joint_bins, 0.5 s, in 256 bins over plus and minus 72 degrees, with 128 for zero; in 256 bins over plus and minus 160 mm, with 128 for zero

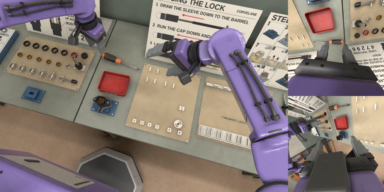R joints 142 44 36 93 10 -73 32, 530 -159 277, 0 71 -71, 0 -71 -71, 94. L joints 138 -2 20 77 7 -75 28, 574 115 186, 0 0 -100, 26 97 0, 44. Torso joints 708. Base. Camera 218 -217 787, 34 13 -93, 34 -94 0

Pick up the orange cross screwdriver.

128 128 128 128 128 128 128 255 101 130 146 102 107 120 51 119 128 128 128 128
